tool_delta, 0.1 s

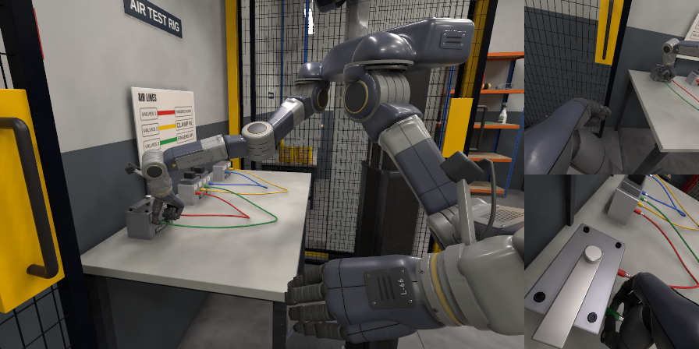R -329 390 826, -24 96 -16, 31 23 92, 0, tips 18 35 106, 19 56 108, 7 45 63, -10 43 56, -22 42 51. L 100 239 313, -2 69 72, 100 0 2, 96, tips 15 12 123, 21 -106 124, 4 -106 125, -13 -107 122, -28 -104 102. Base. Camera 430, 0 26 97, 100 0 0

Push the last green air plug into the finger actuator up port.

R506501500500500501499t504522486i506479484m500500500r500500500l500500500 L500500500500500500500 B500500500
